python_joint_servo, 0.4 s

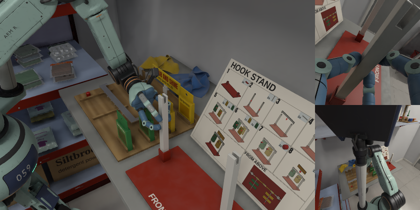R joints -44 44 114 -91 82 -107, 469 152 164, 72 -66 -22, -68 -73 -1, 24, tips 0 -18 147, 17 13 147, -18 13 147. Torso joints 280. Base. Camera 641 -471 672, -23 78 -58, 97 25 -4
arm.servo_j([-0.774, 0.774, 1.982, -1.588, 1.432, -1.863])
arm.gripper.move(0.024)
arm.move_thumb(0.000, -0.018, 0.147)
arm.move_index(0.017, 0.013, 0.147)
arm.move_middle(-0.018, 0.013, 0.147)
torso.move(0.280)
base.move(0.000, 0.000, 0.000)

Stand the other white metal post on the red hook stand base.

arm.gripper.move(0.042)
arm.move_thumb(0.000, -0.030, 0.147)
arm.move_index(0.027, 0.017, 0.146)
arm.move_middle(-0.028, 0.018, 0.147)
